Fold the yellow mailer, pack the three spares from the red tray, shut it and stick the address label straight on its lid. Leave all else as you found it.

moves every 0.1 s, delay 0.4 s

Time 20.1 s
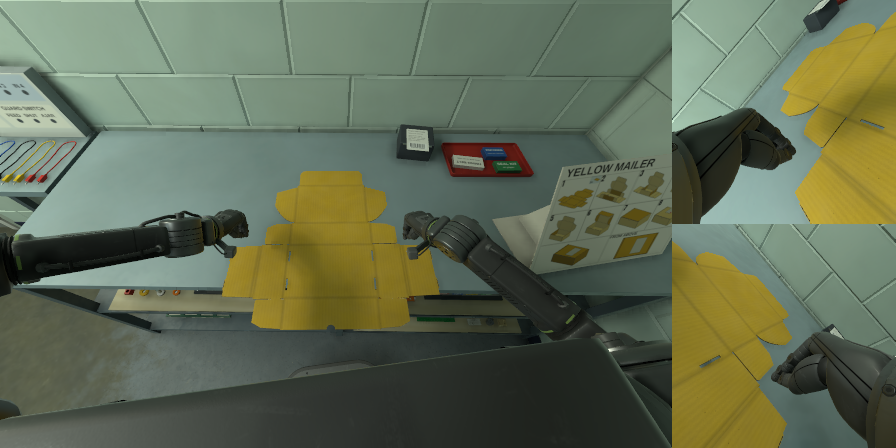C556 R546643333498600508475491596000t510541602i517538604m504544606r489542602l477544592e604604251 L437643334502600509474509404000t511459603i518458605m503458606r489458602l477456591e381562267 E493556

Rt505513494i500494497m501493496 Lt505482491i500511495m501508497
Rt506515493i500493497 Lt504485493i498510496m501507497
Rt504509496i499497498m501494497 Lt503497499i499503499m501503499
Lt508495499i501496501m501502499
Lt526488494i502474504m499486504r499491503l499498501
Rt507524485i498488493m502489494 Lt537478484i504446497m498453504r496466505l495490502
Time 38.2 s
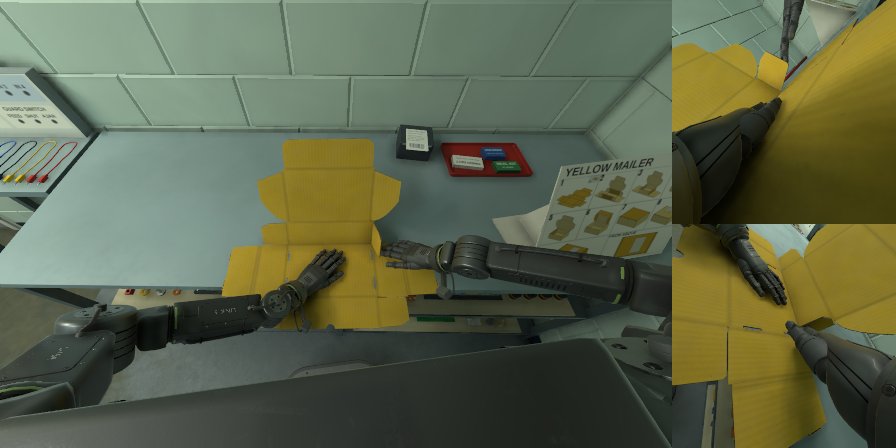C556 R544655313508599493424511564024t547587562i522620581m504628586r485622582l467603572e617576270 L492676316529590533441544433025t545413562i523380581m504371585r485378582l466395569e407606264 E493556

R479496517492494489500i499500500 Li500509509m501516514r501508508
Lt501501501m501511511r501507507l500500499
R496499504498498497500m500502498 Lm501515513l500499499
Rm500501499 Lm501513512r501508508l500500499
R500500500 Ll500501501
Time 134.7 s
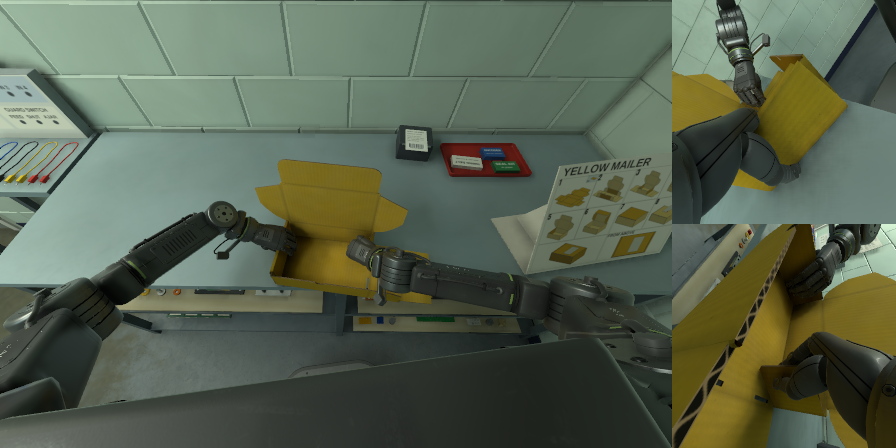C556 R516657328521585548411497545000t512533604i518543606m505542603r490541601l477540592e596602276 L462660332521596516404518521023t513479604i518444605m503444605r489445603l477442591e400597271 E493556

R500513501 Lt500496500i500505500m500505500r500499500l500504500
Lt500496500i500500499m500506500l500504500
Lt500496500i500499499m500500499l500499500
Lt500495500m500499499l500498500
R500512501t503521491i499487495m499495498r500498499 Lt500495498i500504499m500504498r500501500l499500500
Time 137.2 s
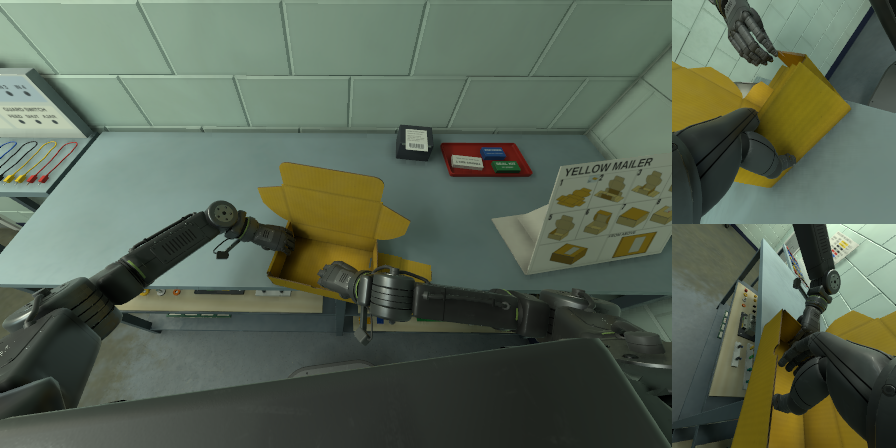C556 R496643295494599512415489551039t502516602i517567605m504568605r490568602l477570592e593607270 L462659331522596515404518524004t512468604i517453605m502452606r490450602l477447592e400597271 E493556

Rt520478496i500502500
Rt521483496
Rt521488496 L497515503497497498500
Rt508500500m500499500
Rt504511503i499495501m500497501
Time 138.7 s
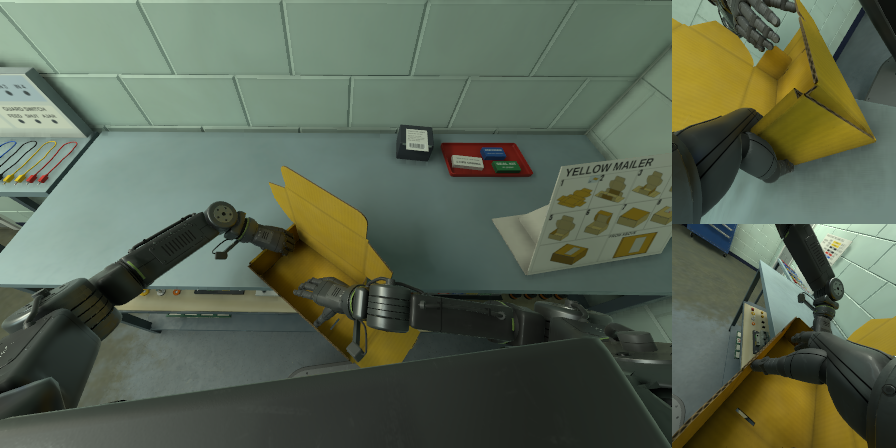C556 R492644287485599500416488553051t553556590i522617586m503621593r486610592l471595581e592609267 L461660330523596516406518529004t507472603i517459602m503452606r490447602l478441591e401597270 E493556

R488511494500501499500t499501499
R477520489500502498500t502499501
R466528482500503497500t501499501
R463534482501503497500t501499500
R468538488500502497500t501500500m503501500
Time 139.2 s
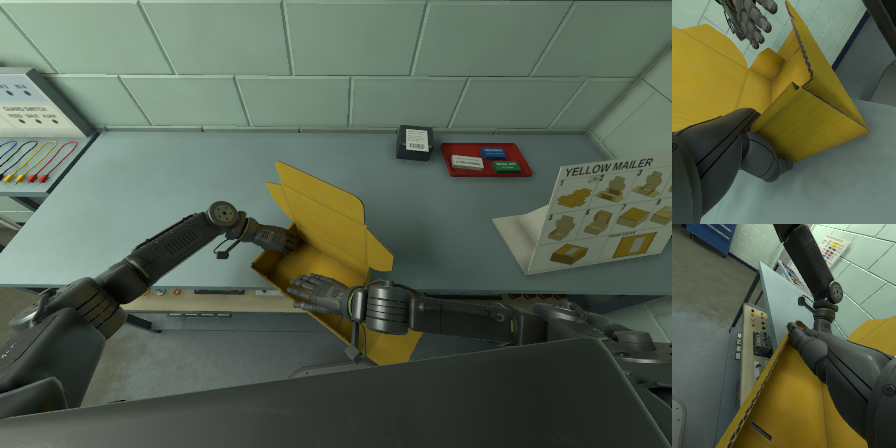C556 R490644286484599500417487554023t544589562i523620582m503628585r486622582l468600575e590611267 L462661331523596517405518525004t507470603i517458603m502451606r490446602l477441591e401597271 E493556

R477535497500500497500m513497506r501501499
R486527505t501500500m520494512
R492516508m522492515l499502497 Lr500504499l499503501
R496510509m523492515r501499501e496498516
R496508507t501500500m523491514r501500500
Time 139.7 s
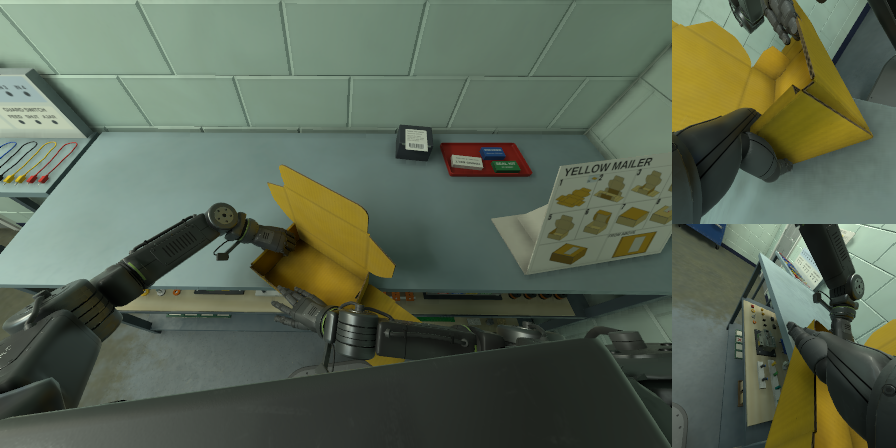C556 R478656281486599502420487559027t546588563i523620582m485635572r484622582l467600575e576620259 L461661331521596519404516525003t506472603i517460602m502453606r490447602l478439591e400597270 E493556

Rm521491513r500500499 Ll498503500
Rt499500500m519491511r500499500
R496507499m519490512
Rt499500500m519490511
Rt501500500m520490510r500501500
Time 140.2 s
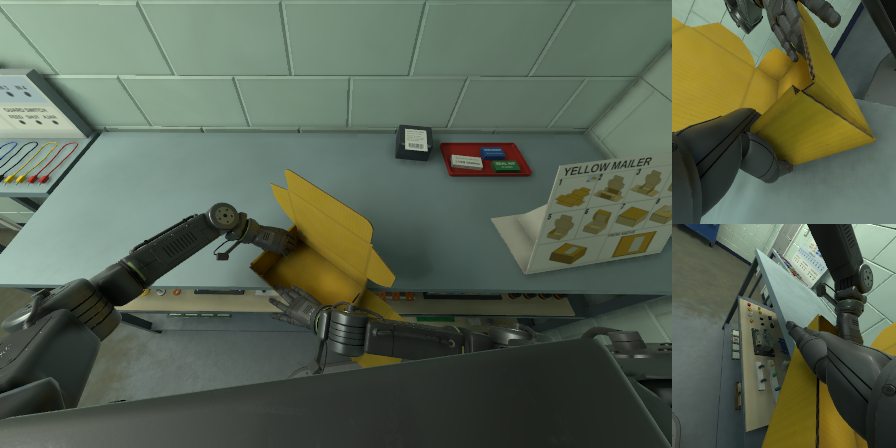C556 R476659284485599503421486560027t547587563i523620582m496633580r485622582l467601575e576620262 L461661331519596520404514526003t505473603i517461602m502454605r490447602l479436591e399597270 E493556

Rm520490510
Rm521489511
R497505497m521488511
R498501498m522487511r500501499
R499496499m523487511
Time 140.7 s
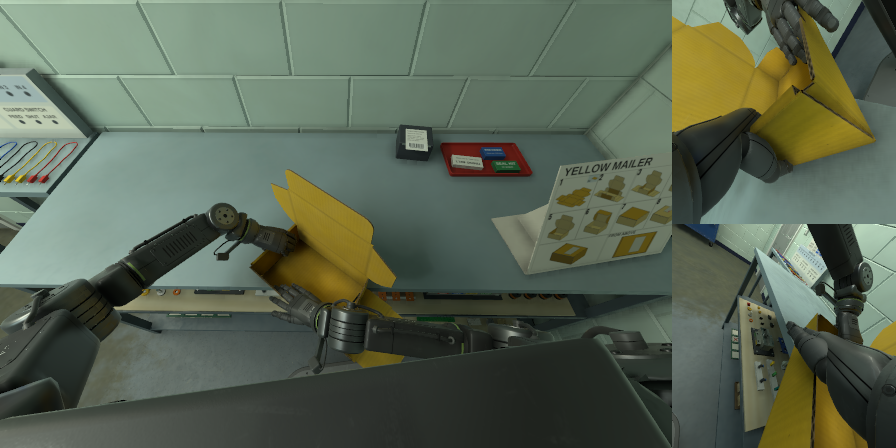C556 R477659285485599503421487560026t547587563i523620582m497631582r485622581l467601575e576620262 L462661331520596520404514526003t505473603i517461602m502454605r490447602l478435591e400597270 E493556

R500493500m522487510
R500493500m522488508
Rm523489506
Rm522491504l500502498
R499500496m522492502
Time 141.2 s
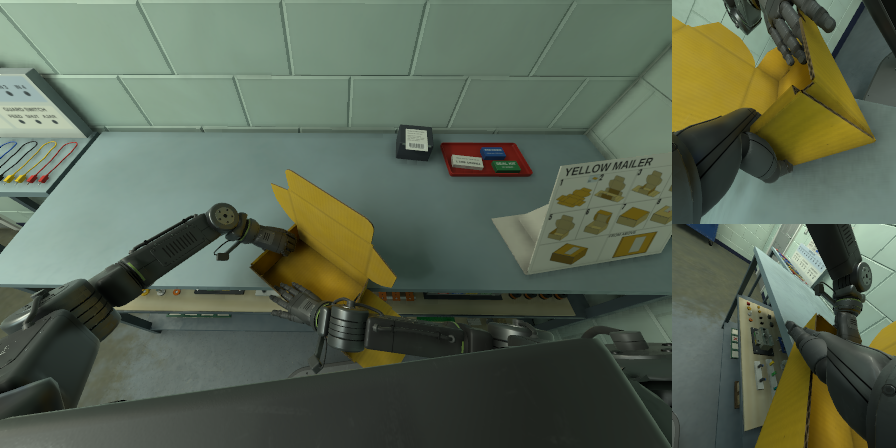C556 R477657285486599502421488560024t547587563i523620582m500628586r485623581l467601574e576619263 L462661331520596520404514526003t505473603i517461602m502454606r490447602l478435591e400597270 E493556

Rm522493501l500502498
Rm522495500l500502498
R500501496500495499500m522496499l499502498
R503501498500494499500m522497498
R506501501500492500500m522497497
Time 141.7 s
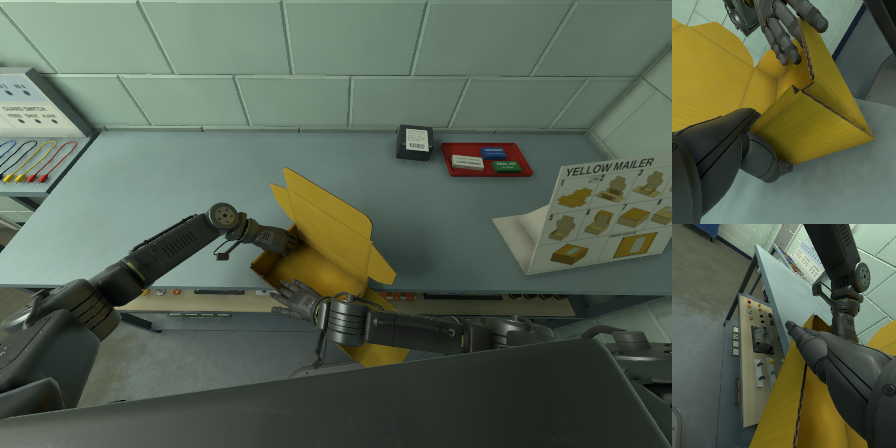C556 R478656286488599501421490560023t547587563i523620582m503626590r485623581l467603572e576619264 L462661331520596519404515525003t505472603i517460602m502453606r490447602l478435591e400597270 E493556

R510500504501491500500m521498496l500499501
R513500507501490500500i500501499m520498495
R515500511501488500500i499501499m519499494
R515501515500486500500i497501499m518499494
R515501518500484500500i496500500m518500493
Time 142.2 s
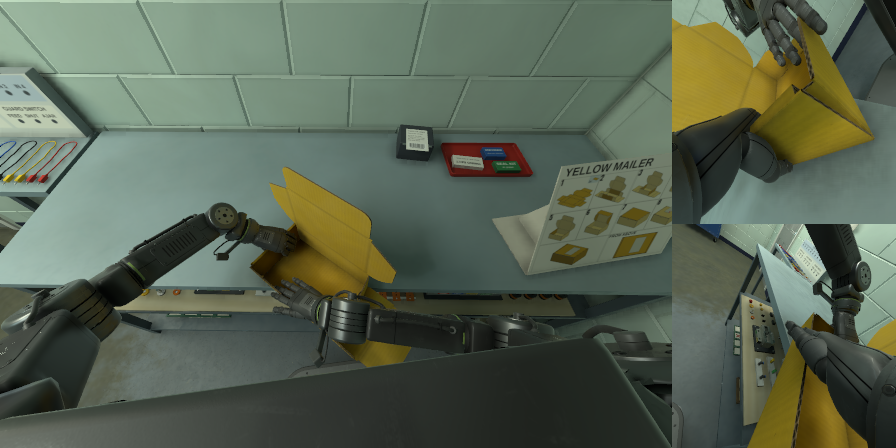C556 R480656287489599500419491557024t547587563i524620582m506628587r485623581l466604570e578617266 L462661331521596519404516525003t506472603i517459602m502453606r490447602l478436591e400597270 E493556

R515501521500483500500i496499501m517499496 Lt511465481l500503500
R514501523500482500500i494499501
R513501525499482501500i492499502m516500497
R510502526499482501500i490499502m514501496 Ll500503500
R508502527499482500500i488498502m514500497 L499512499
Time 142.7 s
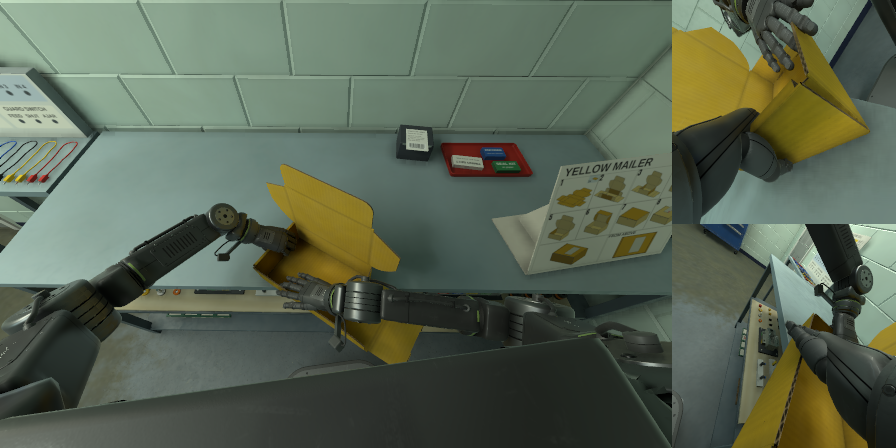C556 R485656292489599499411491544025t547587563i529623579m509628584r485623581l466603571e585610275 L462661331520596519404516522003t506471603i517459603m502453606r490447602l477438591e400597270 E493556

R506502527499484500500i486498502m513501498
R504502525498486499500t497501501i483498502m513502496
R503503521498490499500i481499501m513502496 Lr500503499l500502500
R502503517498494499500t496501501i479498501m512502496
Ri478500499m512503496
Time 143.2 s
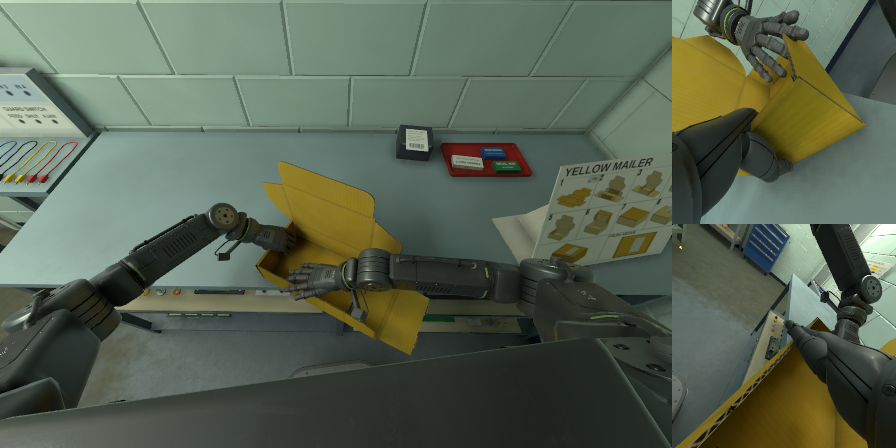C556 R489655301489599497402490518024t549587562i534620580m508626586r485623581l466603571e588599288 L461661332519596519403515520003t505471603i517458603m502454605r490449601l477442591e400597270 E493556

R500503510t495501502i477500498m511504495 Lr500502500l500501500
Rt492501503i476503495m511504496 Ll500501500
Rt491501504i475503495m510503497
Rt491501504i474504494m510504494 Lr500502499l501502500
Ri473505494m509505492 Lr500503499
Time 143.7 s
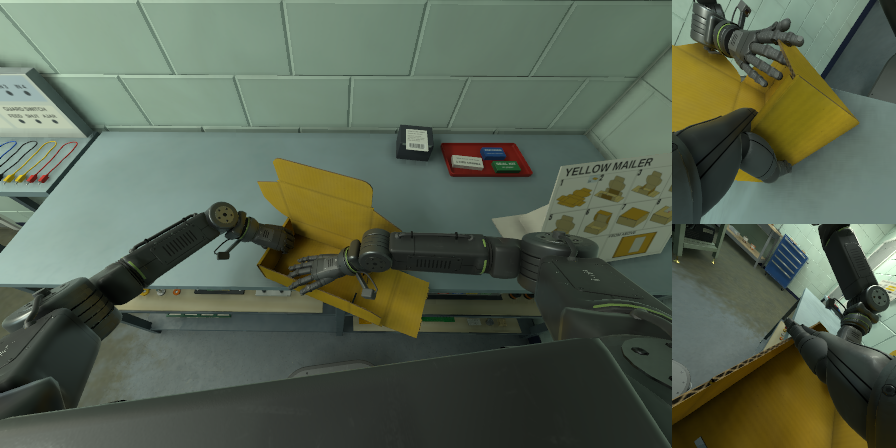C556 R490655305488599497401489504021t551587560i534615584m507626588r485623581l466603571e588595293 L461661333518597518403514519003t503472603i517459602m502456605r490451601l477444591e401597271 E493556

Rt493500505i472504495m509506491
Rt493500505i471505494 Lt513468486i500508496m502507496r500501500
Rt491500505i471503495m509507490 L503512495t512474490i500505498m501506497
Rt491500505i471503495 L503513495t511477493i499502499m501505498
Rt491500505i472503494m509507489 Lt511480494i499501499m500503498
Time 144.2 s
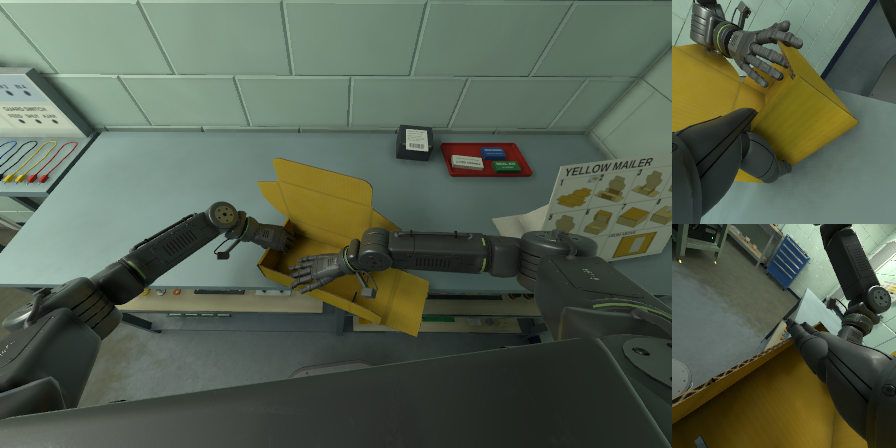C556 R490655305489599497401489503021t549588560i532616583m505626589r485623581l466603571e587595293 L461661333518597518403514519003t503473603i517459602m502456605r489452601l477446591e401597271 E493556

Rt492500505i472503495 L503514495t511481495i499500500m501503499
Rm510507489 Lt511482496i500499501m500502499r500499501l500499500
Rm510507489 Lt511482496
Rt494500502i474501496m511507488 Lt511482497i500498501m500501500
Rt494501502m512507488 Lt511482497r500501500
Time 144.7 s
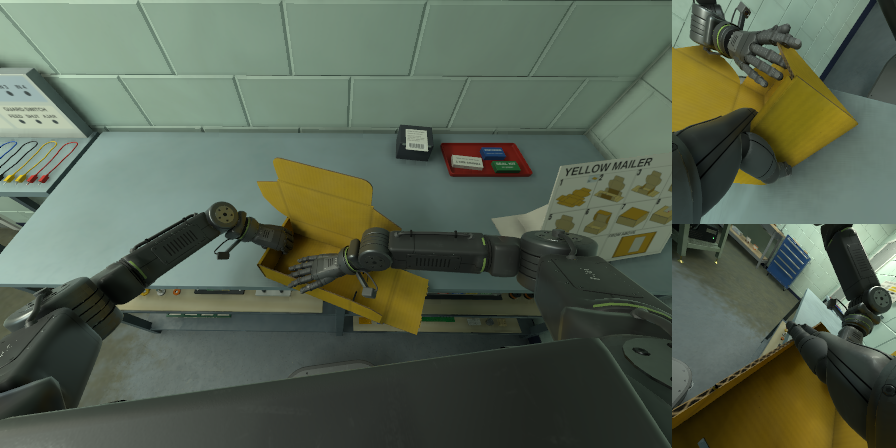C556 R490655305489599497401489503023t546587563i530620581m503627588r485623581l466603571e587595293 L461661333518597517403514520004t502475603i517460602m504457604r489453601l477446591e401597271 E493556

Rm512507487 Lt511482497
Rt495501501 Lt511482496m500500499
Rt495501501i475499497m512507487 Lt511482496
Rt494501501i475499497m513506489 Lr500501500
Rt495501501 Li500497501
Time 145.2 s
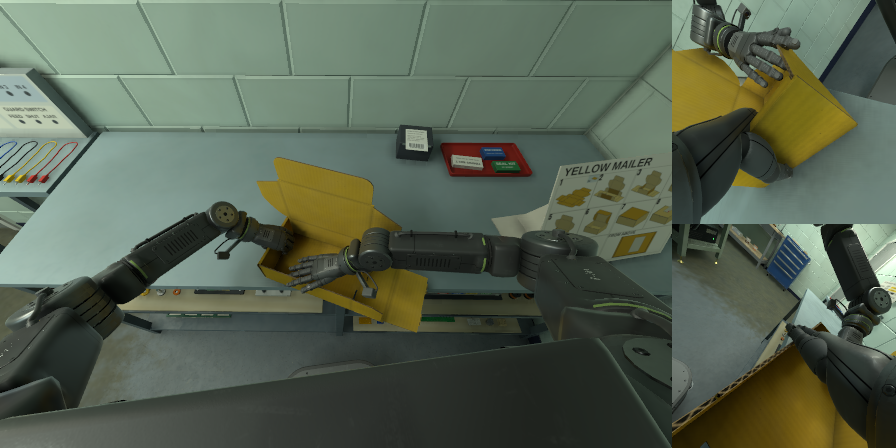C556 R491655305489599497401489503025t545587565i528622580m502628588r485623581l466603571e587595293 L461661333518597517403515520006t502478604i517460602m504458604r489453602l477445591e401597271 E493556

R498501508t496500501i475499497m513506491 Lt512474493i500501500m500502500r500502499
R499499506t497500500 Lt513463485i500506497m500505498r501503499
R499495504t498500500i475499497m514506492 Lt515458479i500510494m500507496r501504499l500501500
R500489502t497501500i475500496
R500482501i475500496m514506493
R501474502t499500501i476500496m516505493 Lm502506497r500503499
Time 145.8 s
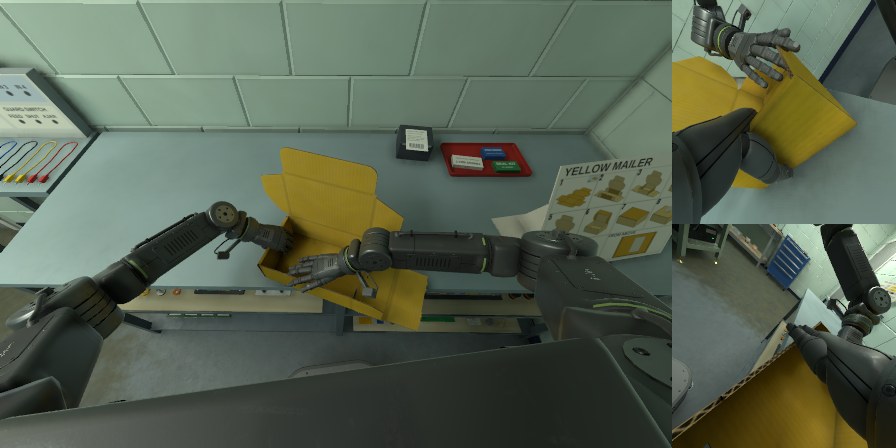C556 R491655305489599497401489503023t544588563i527620581m502628583r485623581l466603571e587595293 L461661332518597517403515520006t502478604i517460602m504458604r489454601l477445591e401597271 E493556

R500469502t501500501 Ll500501500
R499469502t505499500m517505493e505485508 Lt514461480
R499476501t505499499i487498499m518505492e504488506 L502511497t508476492i501506498m501504498r500501499
R500488500t502500499i505501500m502499502 L501509498t501498500i500501500m499500500r501500500l500499500
Rt502500499i511501500m498496506 L500505499t500501500i500499500m499499500r500499500l500498500
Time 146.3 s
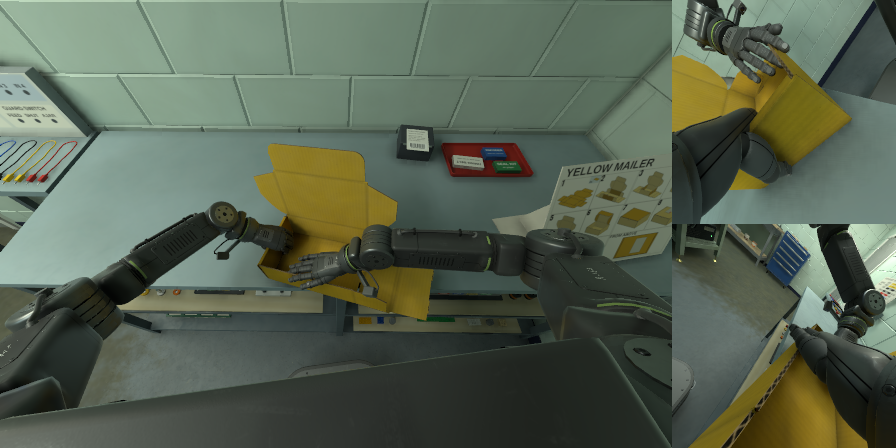C556 R491649304491600496401491505023t540589563i515621580m501628586r485623581l466603571e589592293 L461661332520597516404517520003t503474604i516460601m502458604r490456601l477446591e401597270 E493556

Ri511501500m496496506 L499501500t500501499i500497500m499498500r500498500l500497500
L498496501t501498499i500499500m500499500r500499500l500499500
Ri503500500m497496505 L499490501t501499500i500499500m500499500r500499500l500499500
Rt501499500m498497504 L500486500t503504500i499492502m499492500r500493500l500494500e494493501
Ri501500500 L501486498t507508500i500482503m499484501r500488501l500489500
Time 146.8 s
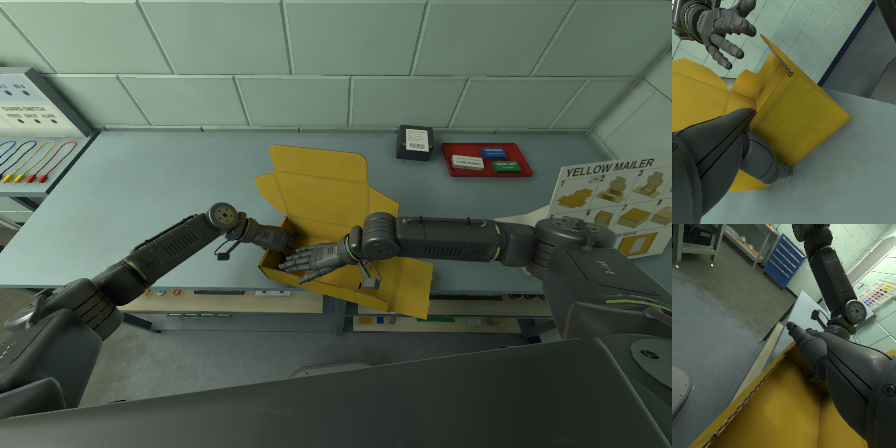C556 R491642304490599495401490506026t546588562i517620582m507633580r485623581l466603571e590589294 L461661331520597517403516521007t502477604i516460601m502457604r490456601l477446591e401597269 E493556

Rt500500501 L500489498t508508500i501482503m500487501r500484501l500488500
Lt506504501m500490501r500490501l500494500
Lt503500501m501494501r500494500l500499500
Ll500503500
Li501499500m502498500
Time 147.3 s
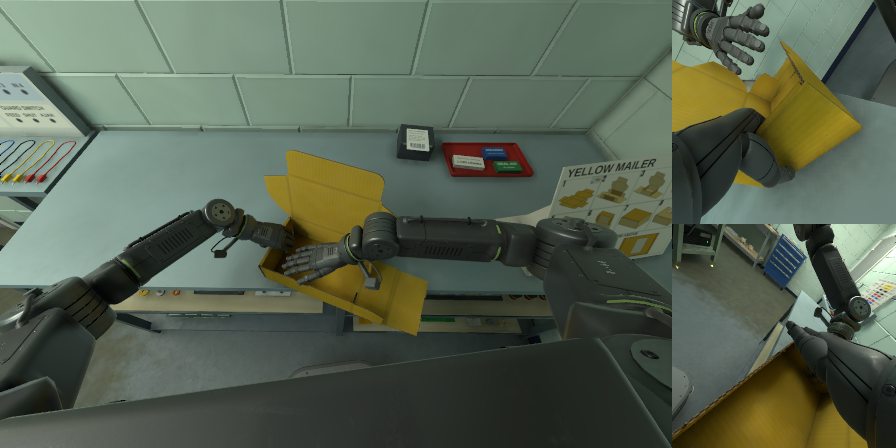C556 R491642304490599495401490506025t547587562i522620581m504629585r485623581l466603571e591589293 L461657331520596517404517521025t508483604i516446604m501446604r490446602l477437591e399594269 E493556

hold
hold
hold
hold
R507497496500504499500 L500500500501502501500t501499500
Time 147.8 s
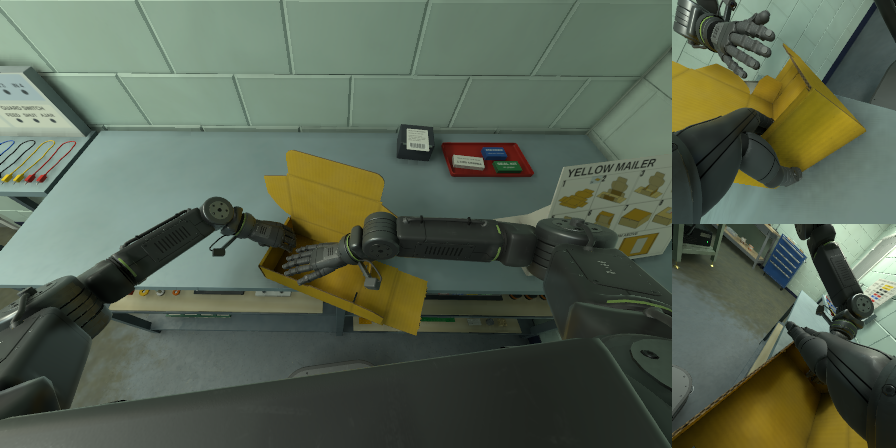C556 R491642304490599495401490506025t546587563i522620581m504629585r485623581l466603571e591589293 L461656331521596517404517521035t512484605i518438605m504437605r490437602l477435591e399594269 E493556

R515495491500509499500 L499500501501504503500m500501500r500501500l500501500
R524492486500514498500 L499500502501506504500
R530490483500517497500 L499500503502508505500t500499500i500501501
R533489482500519497500 L499500504502509506500t500495499i500501500
R534489482500520497500 L498500504502509506500t500498500i500501500m500501500r500501500l500501500
R533489481501520497500 L498500504502509506500i500501500
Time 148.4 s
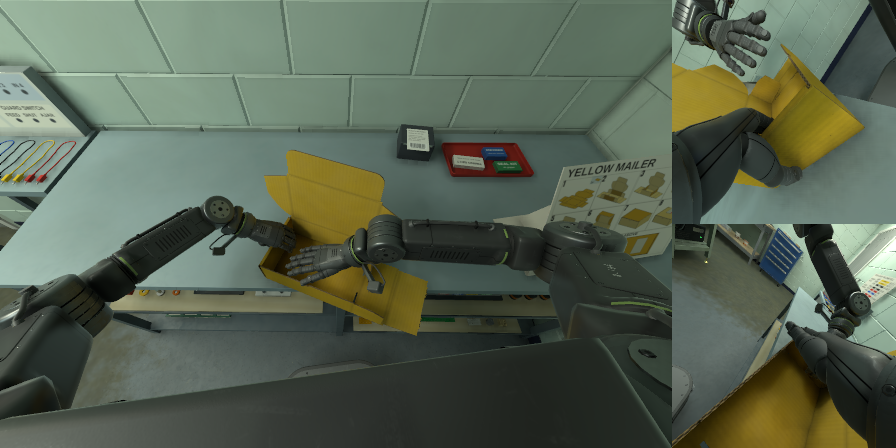C556 R495640302491599495401491515025t546587563i522620581m504629585r485623581l466603571e595589290 L461656331519597517404515525034t513484605i518438605m504438605r490438602l477436591e399594270 E493556

R535490483501519496500 L498500504502508506500t500499500i500502500m500502500r500503500l500503500
R543492491500514496500 L498500502501506505500t500495500i500504500m500505500r500505500l500506500
R552495500500509495500 Lt500492500i500507500m500507500r500507500l500508500
R558497507499506495500 Lt500492500i500508500m500508500l500505500
R559497510499505495500 Lt501492498i500504499m500502499r500505500l500504500
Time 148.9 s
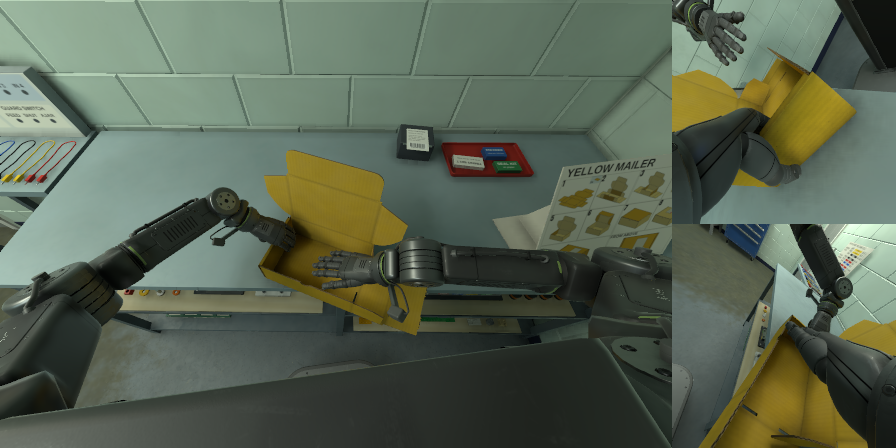C556 R510636295494600498410495543025t546587563i522620581m504629585r485623581l466603571e608587277 L460657334513598518408506538030t513481605i518439605m504439605r490439602l477438591e402592275 E493556

R552497509500504495500 Lt500499500i500501500m500501500r500502500
R542498507500503496500 Lt500497500i500504500m500504500r500505500l500505500
R526499504 L501500496501497500500t499499501i500503501m500504501r500505500l501505500
L503500491501494500500t500497500i500505500m500505500r500505500l501505500
L505500486500490500500t500499500i500505500m500505500l500505500
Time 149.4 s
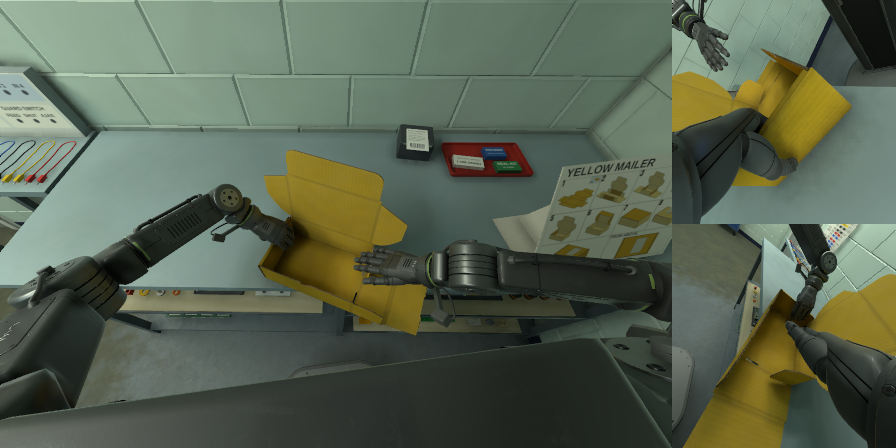C556 R533634297500600498415501552025t546587563i522620581m504629585r485623581l466603571e621568265 L459657334511598517408503540012t513471604i518447605m504447605r490447602l476446591e403592276 E493556

R500499499 L505500483500488500500t500500499i500506500m500506500r500500499l500505500
L506500482500486499500t501494498i500502499m500501499r500501499
L506500481500486499500t503478492i499507496m500503497r500502499l501501500
L507500481500486499500t505465483i499512493m500505496r500503499l501501500
L507500481500486500500t506463479i499517492m500508496r500504499l501503499e487497487
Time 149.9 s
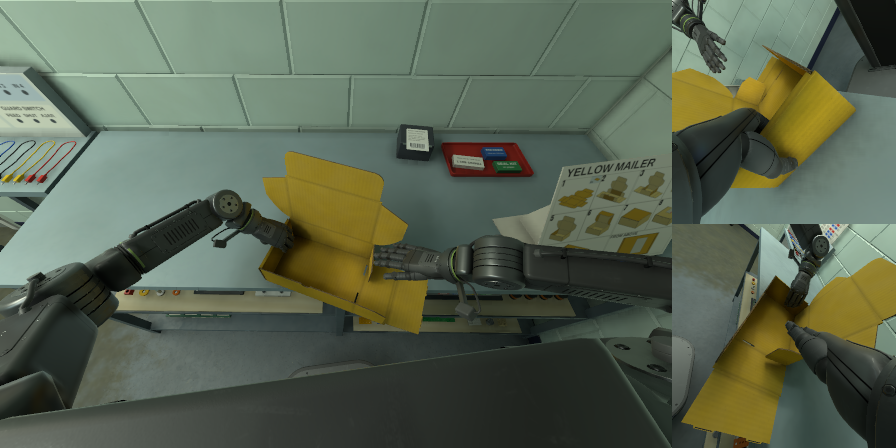C556 R540634298502600498416503554025t546587563i522620581m504629585r485623581l466603571e624562261 L461657331509598519405503531008t512473605i518453606m504453606r490452602l476453592e399592272 E493556

L505499483500488500500t504467481i499520490m500510495
L504499486500490499500i499522490r501504499
L503499491500494499500i499522489r501504498
R500500499 Lm502510495r501504498
L501500498500499500500
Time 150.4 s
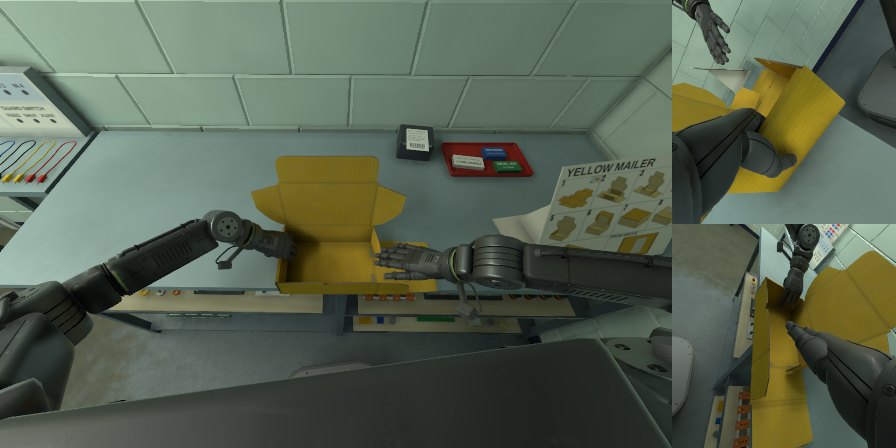C556 R540633298503600498416503554025t546587563i522620581m504629585r485623581l466603571e624562261 L464657323505598521400503509003t514468604i518451605m502453605r489454602l477455592e393592265 E493556

hold
hold
hold
hold
Lt502468481r500503499
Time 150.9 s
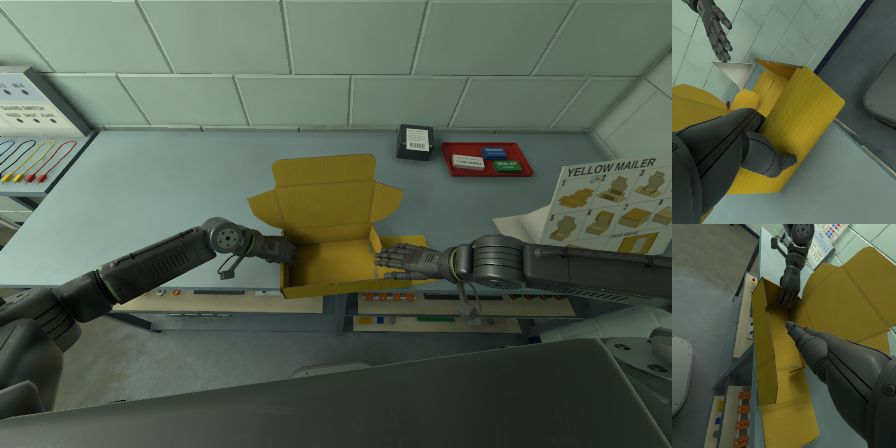C556 R540633298503600498416503554025t546587563i522620581m504629585r485623581l466603571e624562261 L464657321504598521400503505003t514468604i517452605m504453605r490454601l477455591e392591264 E493556

R499499498 L499500499
R498499498
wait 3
L499500500500503500500t501468482m500509496
L499500500500507500500
L499500501500510500500
L499500501500510500500
L499500500500507500500
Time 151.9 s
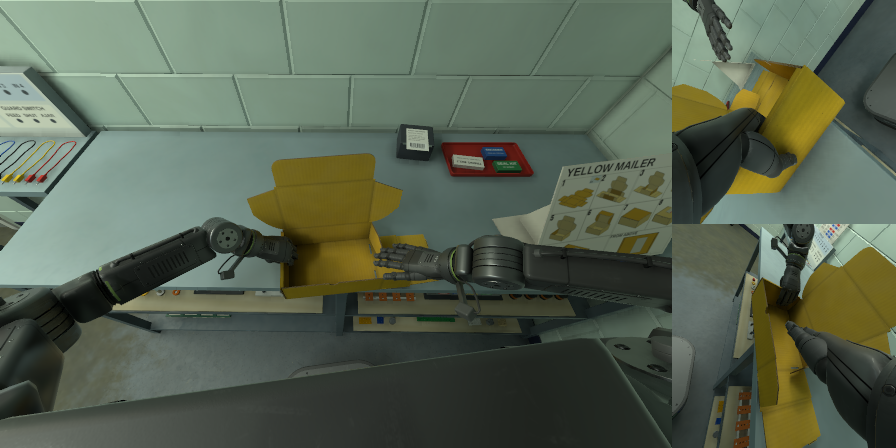C556 R540633298503600498416503554025t546587563i522620581m504629585r485623581l466603571e623563261 L464657321504598521400503506003t514468604i517452605m504453605r490454601l477456591e392592264 E493556

hold
Lt499469482
hold
hold
R508502508499502499500
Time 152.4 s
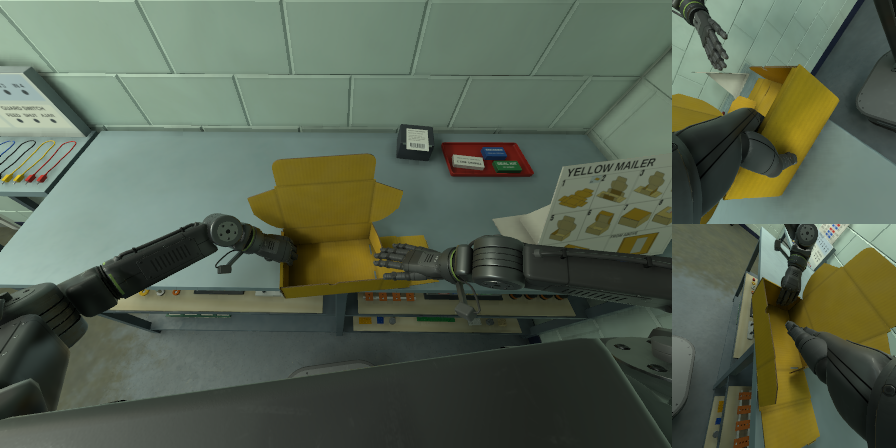C556 R540633298503600498416503554025t546587563i522620581m504629585r485623581l466603571e623563261 L464657322507598520402503517003t515467604i517451606m504453605r490456601l478456591e393592266 E493556

R517505519498505498500
R527508531497508496500
R533510539497510496500
R537511543497512495500
R538512544497512495500
R538513544497512495500 Lt498470482i499523488r500502499
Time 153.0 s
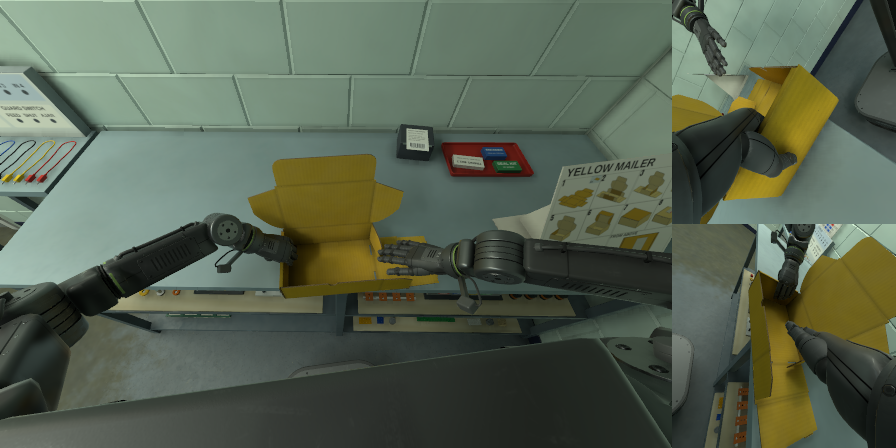C556 R546635305505600495419507558025t546587563i522620581m504629585r485623581l466603571e624562262 L464657322507598520402503517003t514467604i517451606m504453605r490456601l478456591e393592266 E493556

R536517542497511496500
R529526536498509496500
R521535528499506497500e489519517
R511543518500504498500e487523517
R505546510e487523515
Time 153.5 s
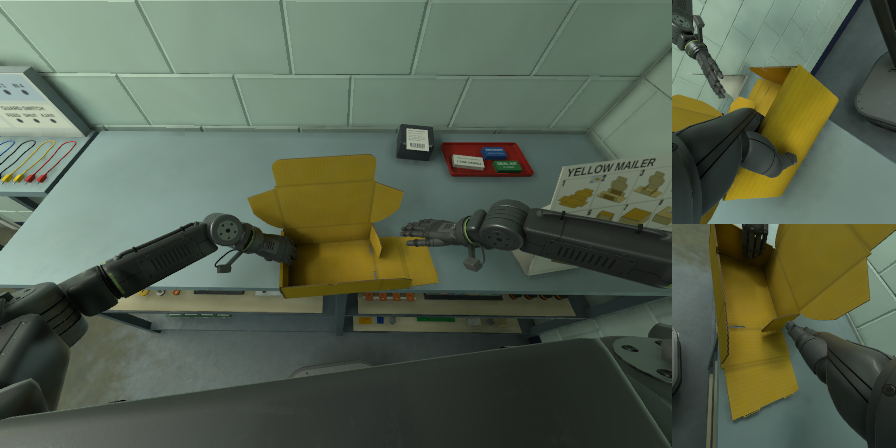C556 R561641322510599489430515570025t546587563i522620581m504629585r485623581l466603571e622564265 L464657322507598520402503517003t514468604i517451606m504453605r490456601l478456591e393592266 E493556

R501541503 Lt497470483
R500532498
R500518490
R500508483500501500500
R500501477500503500500
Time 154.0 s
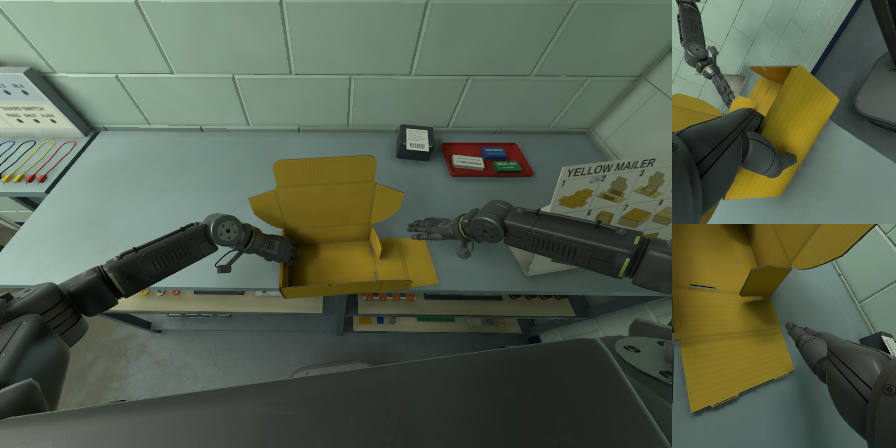C556 R566658331511598486435517574025t546587563i522620581m504629585r485623581l466603571e618573271 L464657321507598520402503517003t514468603i518451605m504453605r489456601l478456591e393592265 E493556

R500500475500505500500
R500499475500506500500
R500500476500506500500
R500500478500505500500m501499501
R499498482500504500500
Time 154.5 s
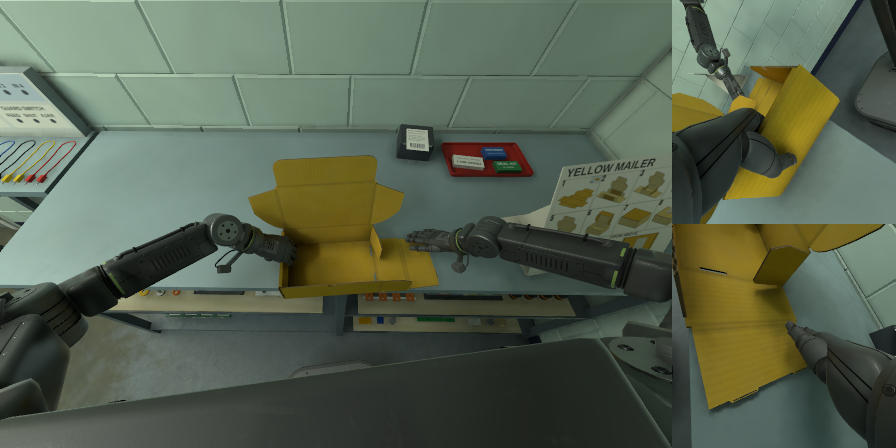C556 R567663323511599486438517576025t546587563i522620581m503630585r485623581l466603571e618573268 L464657322507598520402503517003t514468604i518451605m504453605r489455601l478456591e393592265 E493556

R499488488m501499502
R499478491501501501500
R500475479505497503500m500499500
R500478463509494507500m500501499
R500483455510492508500m500502498
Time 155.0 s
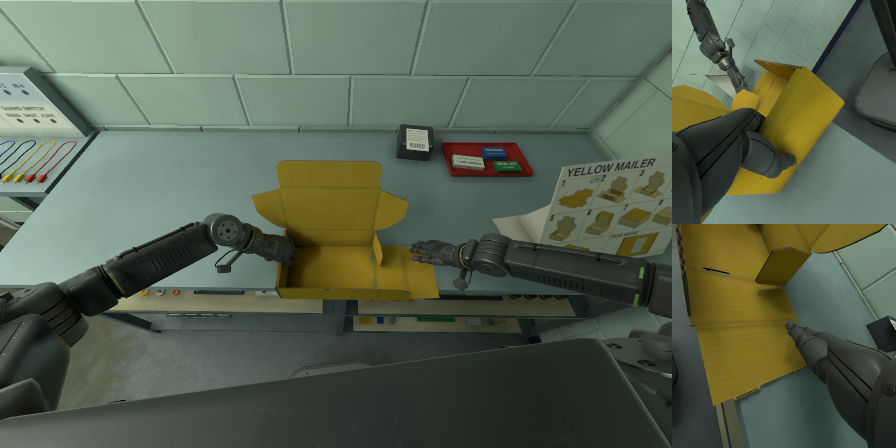C556 R567662316510599486443517580025t546587563i522620581m504629585r485623581l466603571e621571264 L464657322507598520402503518003t513468604i518452605m504453605r489455601l477456591e393592266 E493556

R499487458509492508500m500501498
R499493471505494505500m500501498
R499497484 Lt497469483i498522489r501504499
Rm500502497
hold
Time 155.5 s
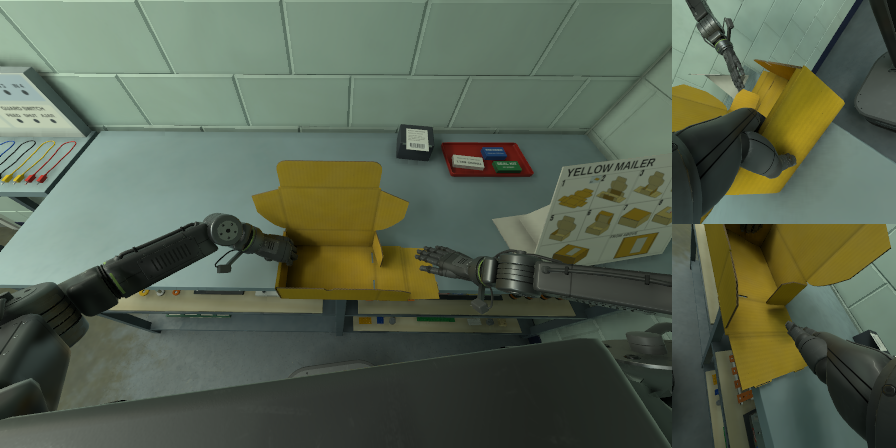C556 R567653304503600498437503577025t546587563i522620581m504629586r485623581l466603571e625558256 L464657322507598520402503518003t513468604i518452605m504453605r489455601l477456591e393592266 E493556

hold
Rm500502497
hold
hold
Li498521489r501504498l501502499
hold
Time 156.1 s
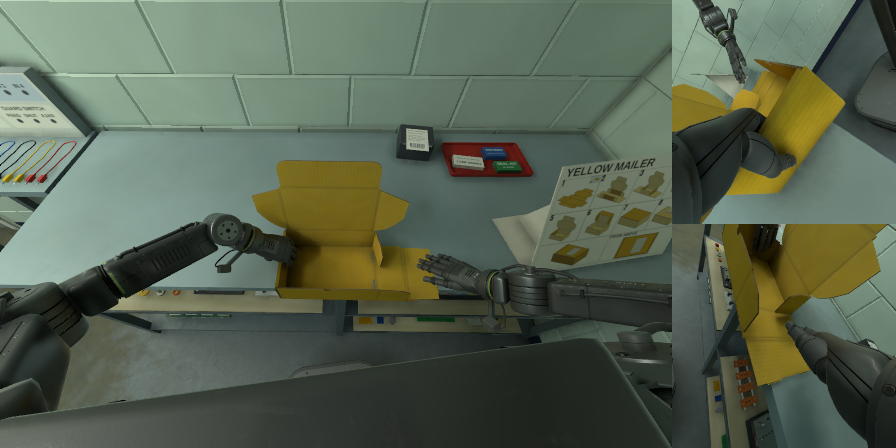C556 R567652300500600500434500575024t546587563i522620581m504627588r485623581l466603571e626556254 L464657322507598520402503517004t512469604i518452605m504453605r490455602l477456591e393592266 E493556

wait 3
R500500499
hold
hold
R500499499
Re501499500
R500499499500501500500e501511483
Re501518474
Re501525465
Re500532454
Re499534443
Re496535436
R521497496e494530439
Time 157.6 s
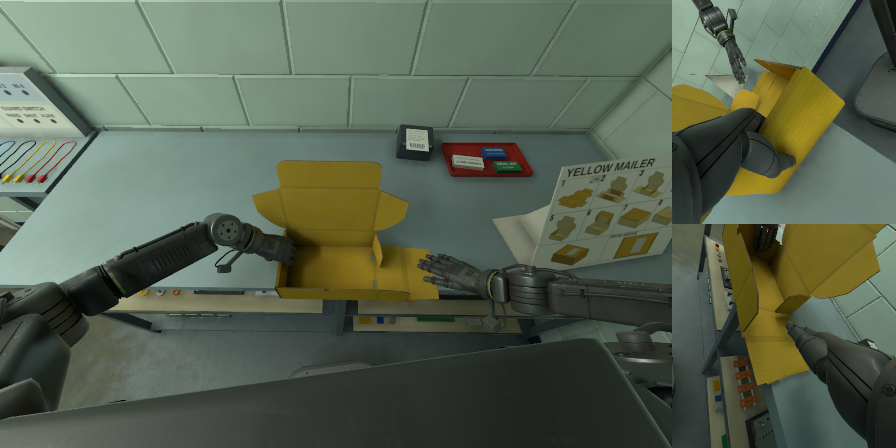C556 R564653301499600500433500574024t546587563i522620581m504627588r485623581l466603571e626558254 L464657322507598520402503518004t512469604i517452605m504453605r490455601l477456591e393592266 E493556

Re494520462
hold
hold
hold
Lt499469483m500508496r500504498l502501500
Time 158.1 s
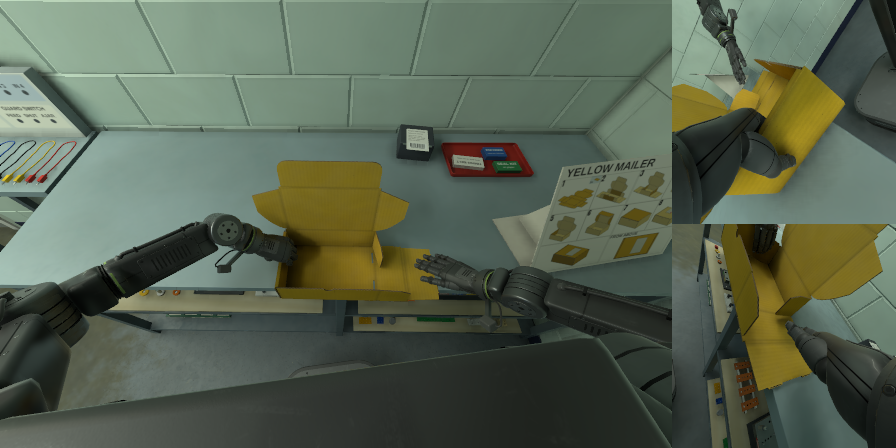C556 R566653300499600499434500576024t546587563i522620581m504627588r485623581l466603571e624571235 L464657322507598520402503518004t512469604i517452605m504453605r490455601l477456591e393592266 E493556

Lt500471485
R500499498 Lt498485494i500510496m500504498r500502499l501501500
R500499497 Lt499500500i500499500m501500500r501500500l500500499
R499499495501499501500 Lt500501500m501499500r500499500l499499500
R499499493 Lt500499500
R499499492501499501500 L500494499499498500500t499500500r500499500l500499500
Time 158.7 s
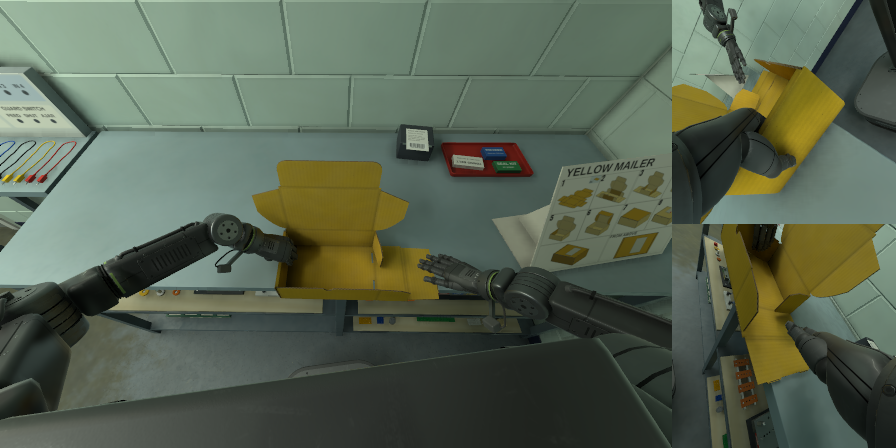C556 R567653300500600500434500576024t546587563i522620581m504627588r485623581l466603571e624572234 L464657322507598520402503518004t512469604i517452605m503453605r490455601l478456591e393592266 E493556

R500498492501499500500 L500484498497494502500i500500499m500499500
R500498492501499500500 L501470498495491503500t499506499i500493500m500493500r500492500l500494500
R500499492501499501500 L503459497492490504500t500510499i500489500m500490500r500491500l499488501
R500499492501499501500 L505457496491492503500t500506499i500494500m500495500r500493500l500491500
R500499492501499501500 L508463496491495502500t501504500i501496500m500496500r500495501l500492500
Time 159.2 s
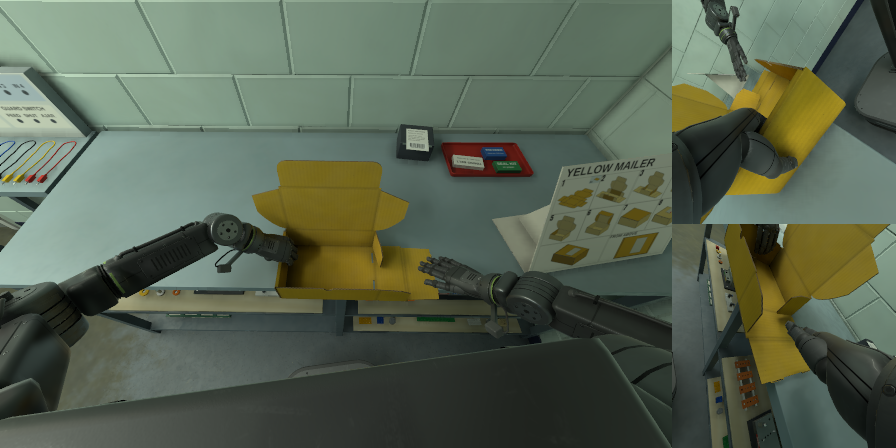C556 R566652298499600501434499575024t546587563i522620581m504627588r485623581l466603571e624570232 L464655322506598519401503515008t512471605i517450605m504451605r490453602l477455591e393591266 E493556

R500499492501499501500 L512475495493498500500t500504501i501496500m500495500r500494500l500492500
R499499493501499501500 L516488494494499499500t500505501i500494500m500493500r499492500l500492500
R499499492501499501500 L519497493495499499500t500505500i500495500l500493500
R500498492501499501500e499498493 L521501492496498499500t500504500i500495500m500495500r500494500l500494500
R500498492e499498492 L521502492497498499500t500504500i500496500m500496500r500496500
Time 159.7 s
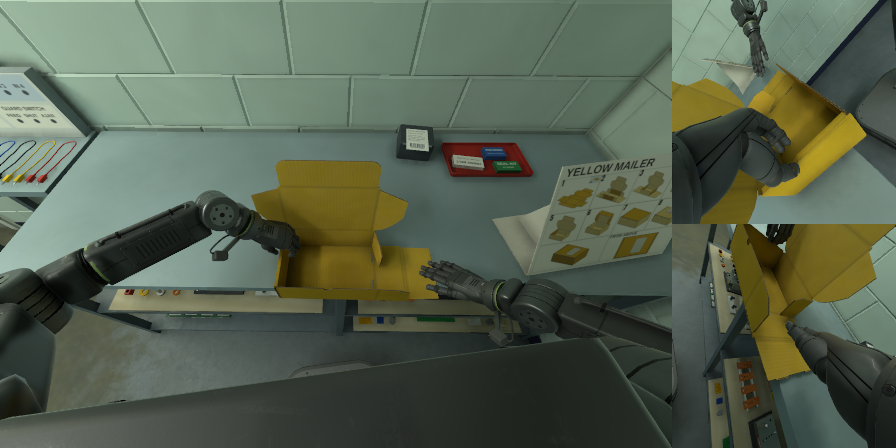C556 R567652295498600502432497574024t546587563i522620581m504627588r485623581l466603571e624569230 L467639320500600508400500504027t512480604i518440605m504442605r490442602l477441592e391585269 E493556

R500499492501499501500e498500492 L520502492497498499500t500509500i500492500m500492500r500492500l500492500
R500499492501498500500e497502490 L522512494t501513500i500487500m500488500r500488500l501491499
R499499492501498501500e496504486 L527527496t501517500i500484500m500484500r500484500l501489497
R499499492e494507483 L526538498t500517499i500484499m500483500r500484500l500488495
R499499492501499501500e493508482 L519540498t500513499m500487500r500490500
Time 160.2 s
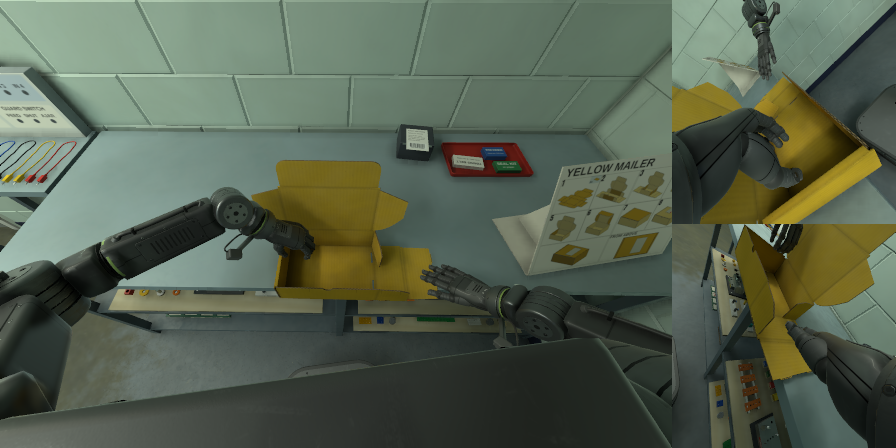C556 R566652292496600504431495573024t546587563i522620581m504627588r485623581l466603571e624568227 L475639317501600502400501502043t512488604i518432605m504433605r489432602l476430592e395587272 E493556

R499499492e493507482 L510537498r500494500
R499499492501499501500e492508482 L504534498r500496500l500498499
R499498493e492507483 L501530499
R500499494501499501500e493506485 L500525499r500499500
R500499495 L499517499
